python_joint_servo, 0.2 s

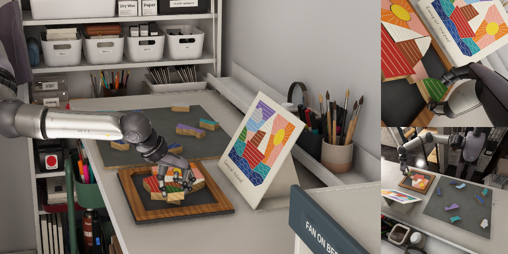R joints 149 85 28 65 -64 -58 -37, 464 -551 58, 0 0 -100, 99 14 0, 34, tips 13 16 104, 20 61 105, 5 63 105, -9 36 47. Torso joints 770. Base. Camera 120 -1856 675, 27 91 -32, 96 -28 0
arm.servo_j([2.602, 1.489, 0.494, 1.140, -1.122, -1.013, -0.641])
arm.gripper.move(0.034)
arm.move_thumb(0.013, 0.016, 0.104)
arm.move_index(0.020, 0.061, 0.105)
arm.move_middle(0.005, 0.063, 0.105)
arm.move_ring(-0.009, 0.036, 0.047)
torso.move(0.770)
base.move(0.000, 0.000, 0.000)

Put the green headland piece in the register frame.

arm.servo_j([2.591, 1.490, 0.484, 1.154, -1.133, -0.984, -0.621])
arm.gripper.move(0.019)
arm.move_thumb(0.014, 0.028, 0.102)
arm.move_index(0.020, 0.055, 0.104)
arm.move_middle(0.005, 0.057, 0.103)
arm.move_ring(-0.009, 0.037, 0.046)
